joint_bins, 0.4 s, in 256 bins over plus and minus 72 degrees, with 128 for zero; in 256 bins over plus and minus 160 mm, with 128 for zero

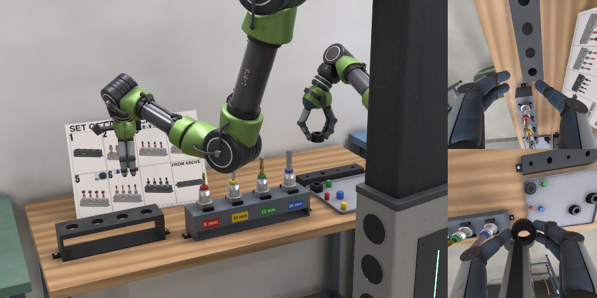R joints 9 4 106 41 -104 104, 492 -219 1047, 1 -1 -100, -19 -98 1, 33, tips 0 -24 145, 12 25 147, -12 26 147. L joints 23 12 98 28 -81 137, 559 368 1057, -1 0 -100, 92 -39 -1, 41, tips 0 29 145, 12 -28 147, -12 -29 147. Torso joints 821. Base. Camera -957 954 1690, 81 -47 -35, -51 -86 -3

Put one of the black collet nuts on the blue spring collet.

107 128 133 127 129 136 37 128 128 128 128 128 128 128 128 128 128 128 128 128 128 128 83 128 128 128 128 128 128 128 128 128 128 128 128 128
